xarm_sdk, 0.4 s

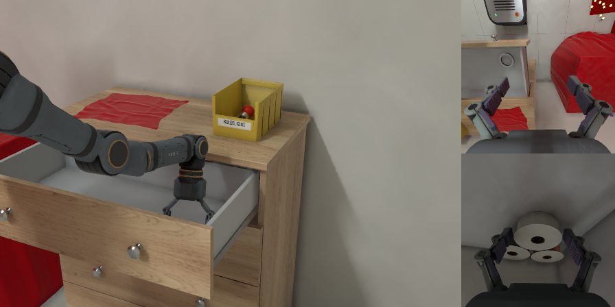R 519 -343 788, -34 -9 -93, 25 -97 0, 94. L 403 337 1184, 0 0 -100, 0 100 0, 106. Camera -483 -883 1512, 85 35 -40, 39 -92 2
right.set_servo_cartesian([519.3, -342.6, 787.7, -180.0, 20.8, 14.2])
right.set_gripper_position(754)
left.set_servo_cartesian([402.6, 337.4, 1183.7, 180.0, -0.1, 180.0])
left.set_gripper_position(850)

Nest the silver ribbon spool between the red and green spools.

right.set_servo_cartesian([519.3, -341.8, 793.6, -179.9, 20.4, 14.2])
left.set_servo_cartesian([402.4, 337.6, 1183.7, 180.0, 0.0, 180.0])
